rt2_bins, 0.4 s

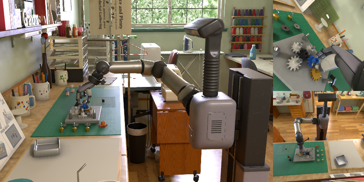R 592 -294 69, 0 0 -100, 100 9 0, 10, tips 13 28 104, 19 51 105, 5 49 105, -8 36 47. Base. Camera 428 1219 496, -6 -97 -23, -100 6 0

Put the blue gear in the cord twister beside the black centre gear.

0 129 127 122 128 128 128 255 128 128 128 128 128 128 128 128 128 128 128 128 128 128 128
